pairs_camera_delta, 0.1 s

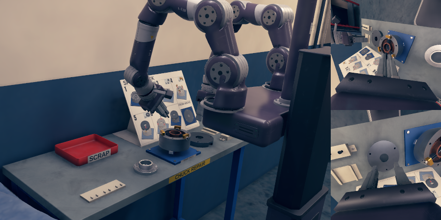R 166 36 1584, -19 97 17, -64 1 -77, 46. L -5 10 1331, 41 55 73, -52 80 -30, 4. Base. Camera 616, 7 -95 -30

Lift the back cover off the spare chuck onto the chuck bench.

R: position x=-14 y=-36 z=-26 rotation rx=-6.9 ry=-2.2 rz=+5.3 grip=-7 | L: position x=+21 y=-8 z=+16 rotation rx=+0.3 ry=+0.0 rz=-0.2 grip=-4 | base forward=+0 left=+0 turn_left=+0.0
